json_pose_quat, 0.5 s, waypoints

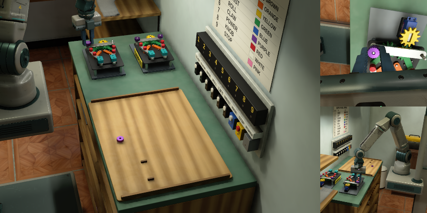R 372 325 87, -1 0 -100, 98 22 0, 22. Base. Camera 127 -1375 1038, 26 76 -60, 95 -30 3
{"arm": {"position": [0.372, 0.325, 0.087], "rotation": [0.004, -0.625, -0.781, 0.000], "gripper": 0.022}, "base": [0.000, 0.000, 0.000]}

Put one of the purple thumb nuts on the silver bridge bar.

{"arm": {"position": [0.372, 0.325, 0.086], "rotation": [0.003, -0.944, -0.330, -0.002], "gripper": 0.012}}
